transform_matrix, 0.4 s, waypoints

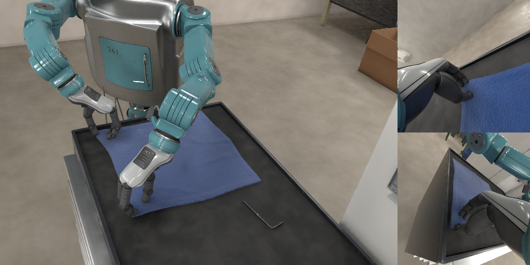R 571 153 899, 2 1 -100, -24 97 1, 23, tips 15 28 124, 21 65 125, 4 66 125. L 757 352 899, 2 2 -100, -93 37 -1, 23, tips 15 -28 125, 21 -66 125, 4 -66 125. Camera 1237 609 1488, -77 -22 -59, -33 94 8
right matrix: -0.971 -0.240 0.018 0.571 -0.239 0.971 0.013 0.153 -0.020 0.008 -1.000 0.899; gripper: 0.023; thumb: 0.015 0.028 0.124; index: 0.021 0.065 0.125; middle: 0.004 0.066 0.125
left matrix: -0.371 -0.929 0.015 0.757 -0.929 0.371 0.018 0.352 -0.022 -0.008 -1.000 0.899; gripper: 0.023; thumb: 0.015 -0.028 0.125; index: 0.021 -0.066 0.125; middle: 0.004 -0.066 0.125

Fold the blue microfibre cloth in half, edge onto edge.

right matrix: -0.970 -0.241 0.018 0.570 -0.241 0.970 0.011 0.153 -0.020 0.007 -1.000 0.893; thumb: 0.016 0.029 0.124; index: 0.021 0.065 0.126; middle: 0.004 0.065 0.125
left matrix: -0.372 -0.928 0.013 0.757 -0.928 0.372 0.017 0.352 -0.021 -0.006 -1.000 0.892; gripper: 0.021; thumb: 0.016 -0.030 0.124; index: 0.021 -0.065 0.126; middle: 0.004 -0.065 0.125
